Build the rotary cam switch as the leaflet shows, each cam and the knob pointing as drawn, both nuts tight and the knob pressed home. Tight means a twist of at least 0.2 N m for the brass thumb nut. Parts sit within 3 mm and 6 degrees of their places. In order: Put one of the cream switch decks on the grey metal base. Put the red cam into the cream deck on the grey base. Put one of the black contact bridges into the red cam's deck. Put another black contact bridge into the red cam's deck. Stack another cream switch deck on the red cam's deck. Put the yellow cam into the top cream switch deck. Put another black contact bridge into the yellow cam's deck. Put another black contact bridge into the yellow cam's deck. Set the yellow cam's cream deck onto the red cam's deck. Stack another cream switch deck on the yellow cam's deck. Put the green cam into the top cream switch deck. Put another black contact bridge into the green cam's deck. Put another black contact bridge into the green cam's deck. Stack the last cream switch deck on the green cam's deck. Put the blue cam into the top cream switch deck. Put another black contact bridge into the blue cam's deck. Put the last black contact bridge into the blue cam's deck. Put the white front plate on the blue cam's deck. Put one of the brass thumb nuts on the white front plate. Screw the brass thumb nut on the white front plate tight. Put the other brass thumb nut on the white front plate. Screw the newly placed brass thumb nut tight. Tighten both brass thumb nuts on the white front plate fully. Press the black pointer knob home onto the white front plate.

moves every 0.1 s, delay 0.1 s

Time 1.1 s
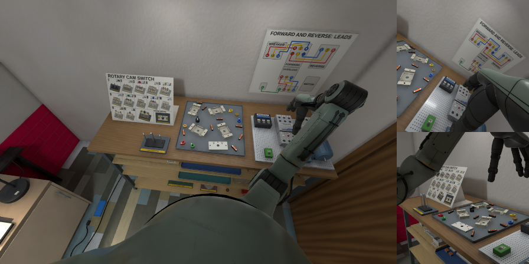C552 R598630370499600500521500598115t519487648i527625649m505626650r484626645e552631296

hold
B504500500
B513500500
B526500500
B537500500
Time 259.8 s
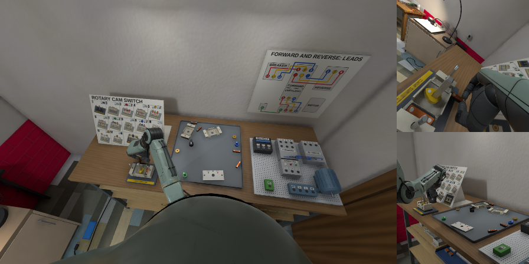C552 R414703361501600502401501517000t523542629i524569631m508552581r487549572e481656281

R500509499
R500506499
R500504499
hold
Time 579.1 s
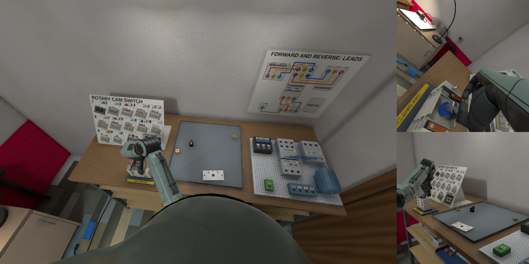C552 R413688354496598521404490525000t522543629i524569630m508553578r487550569e485661266

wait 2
R500500500t501502499i500498499
Rt500501500i500499500
Rt500499500i500501500
hold
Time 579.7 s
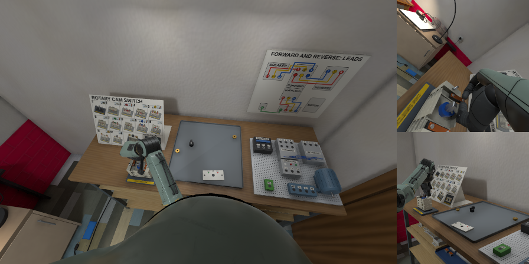C552 R413688354496598521404490525000t522543629i524569631m508553578r487550569e485661266

Rt500499500
Rt500499500i500501500
Rt500497500i499503500
Rt501493500i499506500m500499503r500499503
Rm500499506r500499506
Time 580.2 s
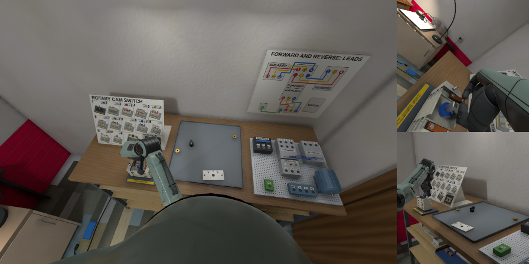C552 R413688354496598521404490525003t521541629i524571631m508553578r487550569e485661266

Rm500500507r500498507
Rt501497500m500500507r500499507
Rm500500505
Rm500500503r500500503
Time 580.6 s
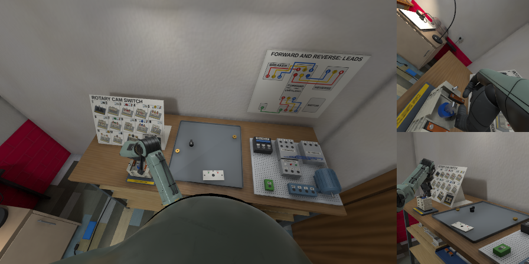C552 R413688354496598521404490525010t522535628i523577631m508553587r487548577e485661266

Rm500500502
Rt501499501r500500501
Rt501496501i500503500
R500500501t501494501i499505500
R500499502499499500500t502496501i500502500
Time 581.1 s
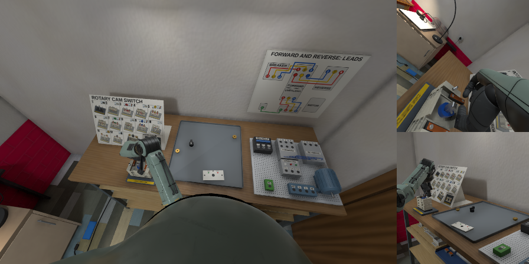C552 R413688354496598521404491525014t522532629i523579631m508552589r487548580e485661267

R501498504498498500500t501494500i499504500
R501497506497497499500t501495500i500502500
R503496507496496498500t499495500i499506500
R506495506495495498500t499500500i500502500
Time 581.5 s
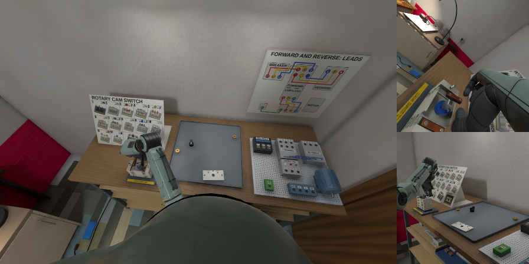C552 R413687356496598517403493522022t523527629i523582631m508552589r487548580e484660270

R510494504494494499500t499498500i499505500
R513493503493493498500t500499500i500502500
R516494501493493498500t499495501i499505501
R516496500493494498500t500499500i500501500
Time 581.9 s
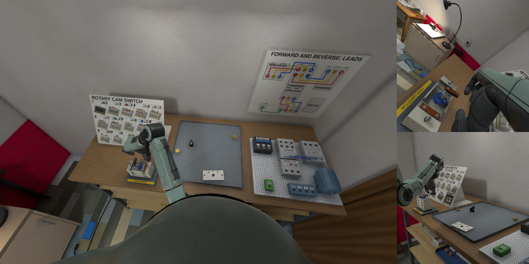C552 R418684357498600508401497512026t522525629i522587631m508552589r487548580e483658278

R516498499494495498500t499496502i499504502
R514498499495496498500t497494508i498506507
R512500499497497499500t497491513i498509513
R508500499t498495511i499503506
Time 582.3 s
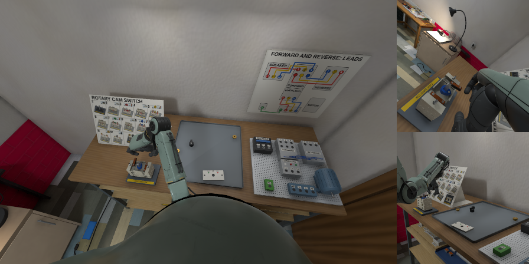C552 R425683356500600500400500505038t520517637i520595639m508552589r487548580e484656283

R504500499499500499500t499499502i500501502
Rt498499503i500502504
Rt500495506i499507509
R500500500t501491507i500505507
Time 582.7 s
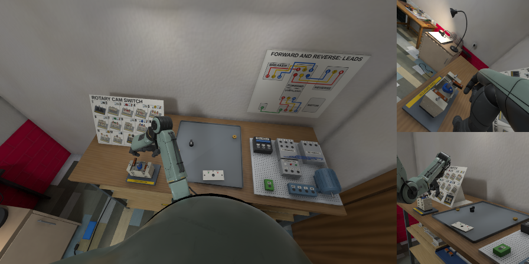C552 R426683356500600499400500505042t518515643i520599644m508552589r487548580e484656283

Rt499493504i500506504
Rt500495501
Rt502497500
Ri500501500
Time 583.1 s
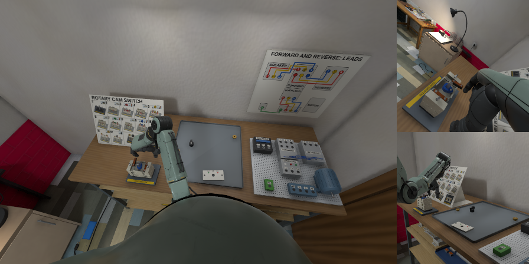C552 R426683356500600499400500505054t518507648i519606650m508552589r487548580e484656283

Rt501499500
hold
hold
R499500498
R499501496
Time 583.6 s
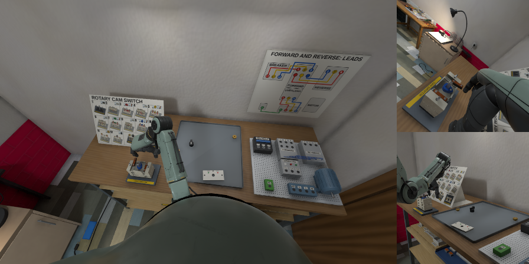C552 R426683356500600499400500505056t520505648i519607650m508552589r487548580e484656283

R499501495
R499500495
R499500495
R499499495
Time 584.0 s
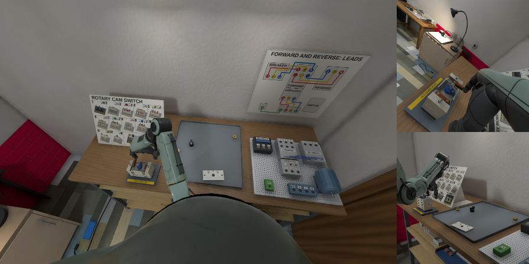C552 R426684354500600499400500505056t520505648i519607650m508552589r487548580e484656282

R500499495
R500499495
R500499495
R499500494
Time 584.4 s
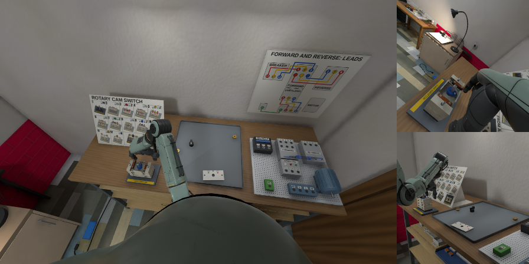C552 R426683352500600499400500505056t520505648i519607650m508552589r487548580e484657280

R499500495
R500500496
R500500497
R500500497
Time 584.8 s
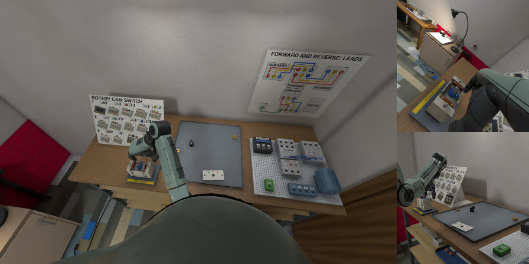C552 R426683350500600499400500505056t520505648i518607650m508552589r487548580e485658278

R500500497i502500500
hold
Ri503500500
hold
Ri504500500
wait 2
R500499499
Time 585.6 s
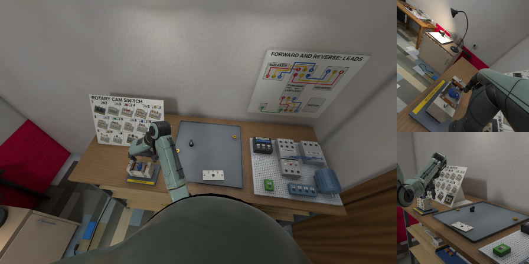C552 R426683349500600499400500506056t520505648i518607649m508552589r487548580e485658277

R500499500i504499501
R501500501
R501500501
R501500501
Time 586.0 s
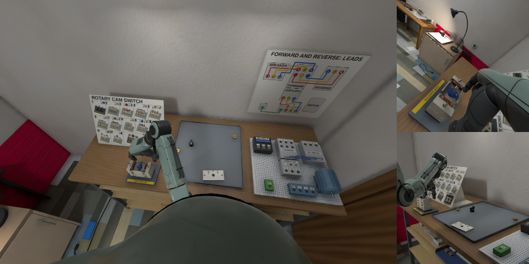C552 R426683350500600499400500506056t520505648i521607650m508552589r487548580e485658278

R501500500
hold
R501500499500499500500i500499500
hold
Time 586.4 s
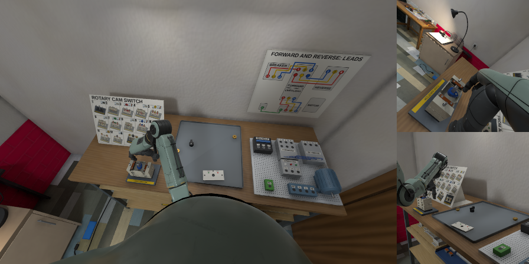C552 R426683351500600499400500505056t520505648i522607650m508552589r487548580e485657279

Ri498500500
hold
R499499499
R499499498i499500500
R500500497
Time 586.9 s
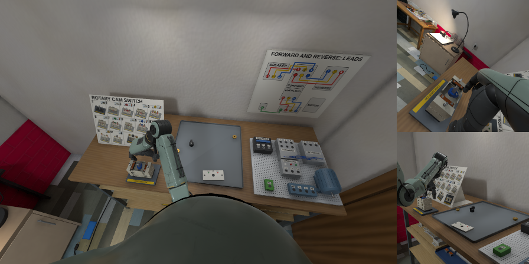C552 R426683350500600499400500505056t520505648i520606650m508552589r487548580e485657279

R500500497
hold
R500500499
R500500499
hold
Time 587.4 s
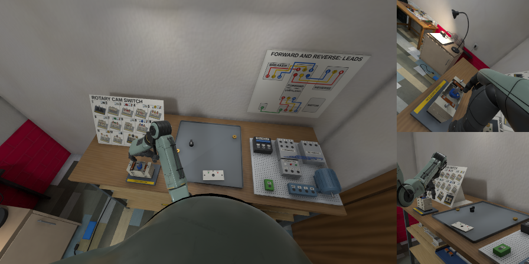C552 R426683349500600499400500505056t520505648i519607650m508552589r487548580e485658278

hold
R500497504
R502494508
R505493509500501500500
R509494508500502500500t500499500i500502500
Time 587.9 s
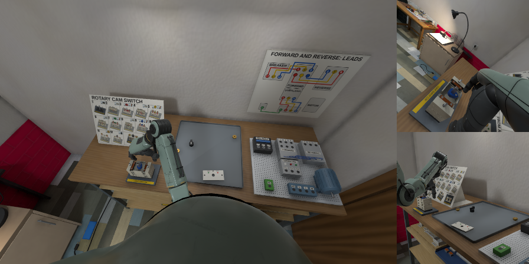C552 R426682351500600499400500505056t520505648i519607650m508552589r487548580e485657280

R516494507500506500500
R524494506500509500500
R532495505500512500500t500497500i500502500
R537496504500514500500t500498500i500501500
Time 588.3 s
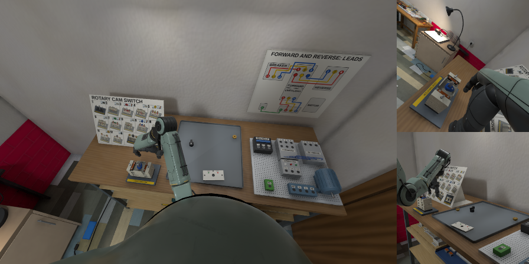C552 R435679354500600499401500515057t520504648i519608650m508552589r487548580e489658279

R537500502500516500500t500497500i500503500
R535504499500517499500t500499500i500501500
R533506496500518499500t500497500i500503500
R532507494500518499500t500498500
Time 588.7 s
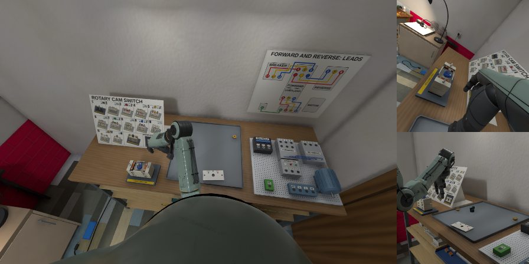C552 R451679355499600499408500540061t520502648i519611650m508552589r487548580e494661270

R531509493500518499500t500497500i500503500
R531509494500518500500i500501500
R531508494500518500500t500498500i500502500
R531508494500518499500
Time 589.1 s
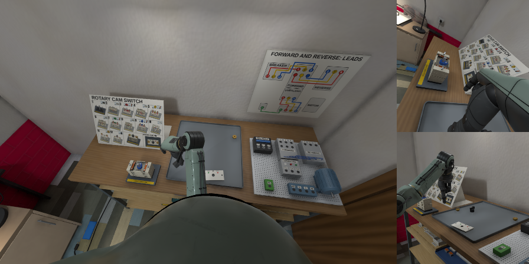C552 R464682352499600499421500561065t520499648i519614650m508552589r487548580e496663260

R531509494500518499500t500498500i500503500
R531508494500518499500i500501500
R531508494500518499500t500497500i500502500
R531509494500517499500t500498500
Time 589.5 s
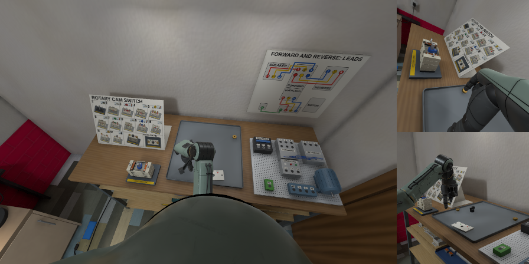C552 R478686350498600499441500581069t519497648i519616650m508552589r487548580e498664250

R531509494500517499500t500498500i500502500
R532508495500518499500
R531508495500518499500t500498500i500502500
R529508495500517499500
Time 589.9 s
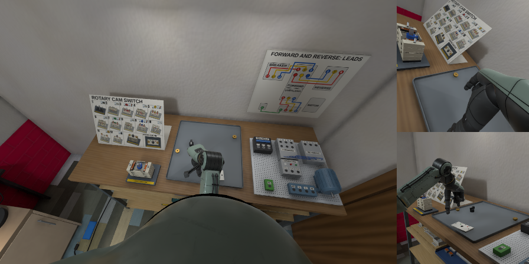C552 R492690347498600499465500594072t519494648i519618650m508552589r487548580e497664241

R527508495500515499500t500498501i500502500
R524508495500513499500
R521508494500510499500t500499500
R518508494500507499500t500499500i500503499
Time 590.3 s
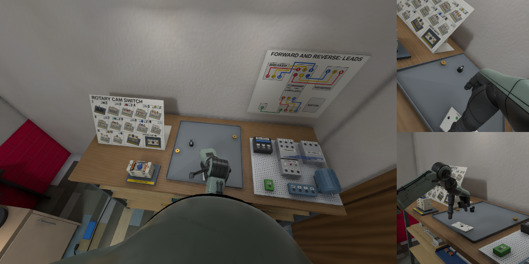C552 R506694344498600499490500599075t519491649i519619650m508552589r487548580e495664235

R517509492500506499500
R517509492500506499500t500498500
R513508494500504499500
R509506496500502499500
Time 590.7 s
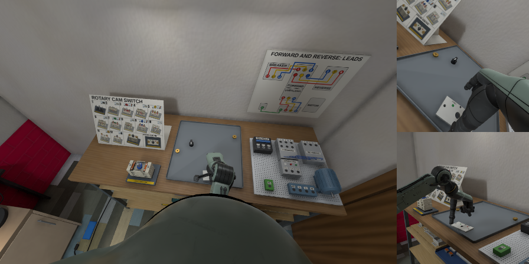C552 R512697341498600500498500600077t519490648i519619650m508552589r487548580e494663232

hold
R501500499500501500500
R500500500
hold
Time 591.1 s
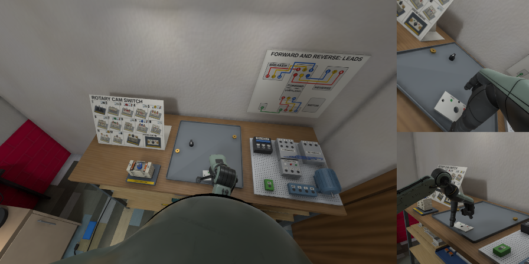C552 R515698340499600500500500600078t519489648i519619650m508552589r487548580e493663231

hold
Ri502504499m500500505r500500501
Rt500499500i504505499m499504524r500498515
Rt500498499i506505499m497529549r498513546
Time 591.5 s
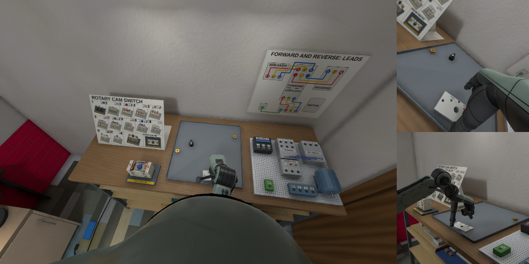C552 R515699340499600500501500600078t519489648i520620650m508552593r487548580e493663231

Ri506504499m497556551r497547563
Rm498567534r496576548
Rm500539513r499557521
Rm500521501r501529501
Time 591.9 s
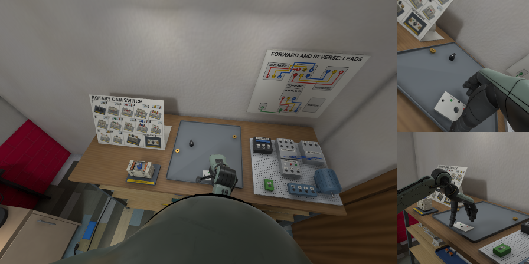C552 R515699340499600500500500600111t519487647i527621650m505612650r483604648e493663231

Rm500509499r501513498
Rt500503501i500501499m500501499r500504498
Rt500505502m500499500
R500501500t500509502i501500500m500496500r500494500
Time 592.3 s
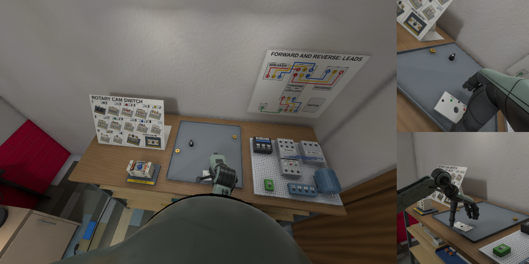C552 R515699340499600500501500600113t519489648i527619651m505622650r484622646e493663231

Rt500503500i501504498r500499500
R500502500t500505500i500501499m500495500r500497500
R500502500t501506499i500498498m500492500r500495500
R500502500t500508499i500495498r500494500
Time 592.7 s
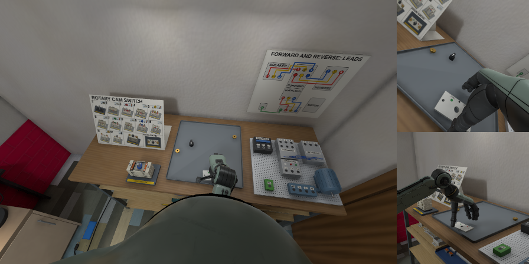C552 R515699340499600500501500600102t519496650i527615652m505618650r484618645e493663231

R500502500t500507499m500493500r500492500
R500502500t500508500i500495499m500494500r500491500
R500502500t500505500i500493500m500492500r500490500
R500503500t500504500i500490500m500491500r500495500
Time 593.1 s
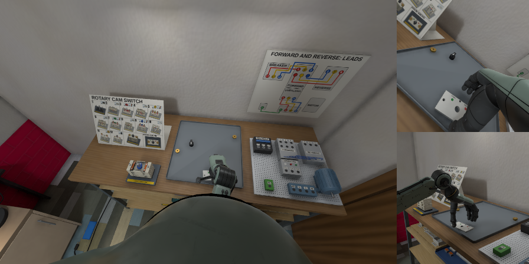C552 R515700340499600500501500600084t519506649i527610650m505609650r484608645e493663230

R500503500t500504500i500494500m500495500r500495500
Rt500504500i500495500m500495500r500495500
R500501500t500504500i500496500m500496500r500496500
Rt500499500i500499500m501500500
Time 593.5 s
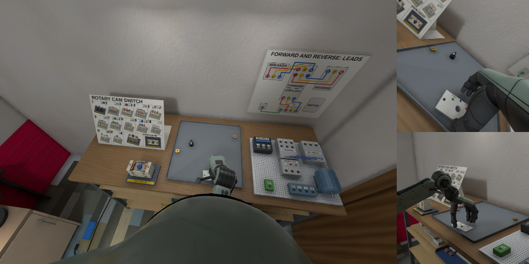C552 R515701340499600500501500600072t520511649i527601650m505601650r484600645e493663230

Rt500504500i500497500m500499500
Rt500501500i500499500m500499500
Rt500502500i500498500m500499500
Rt500508500i500495500m500497500
Rt500501500i501500500m500499500
R500501500500499500500i500501500
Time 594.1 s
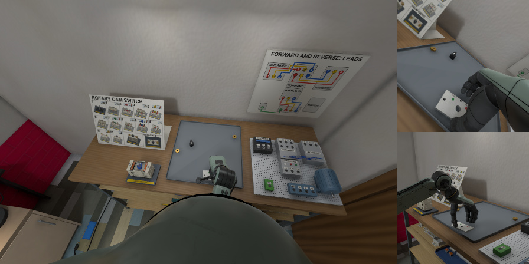C552 R515701340499600500501500600065t520514649i527597650m505599650r484600645e493663230

R500503500i500503500
R501504500
R501504500
R500504500
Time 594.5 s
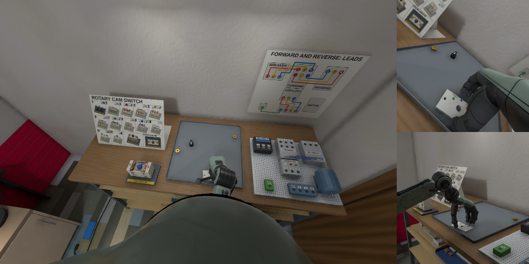C552 R515702340499600500500500600065t519514649i527598650m505598650r484600645e493663230

R500503500
R500502501
R500501502
R500500503
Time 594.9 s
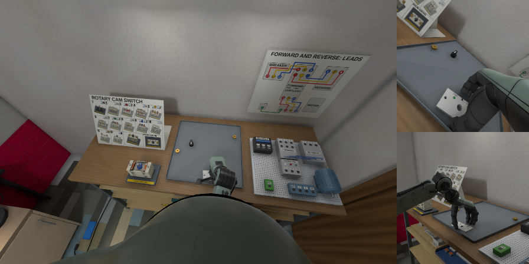C552 R515704341499600500500500600065t519514649i527598650m505598650r484600645e493663230

R500500504
R500501504
R500501503
R500501503
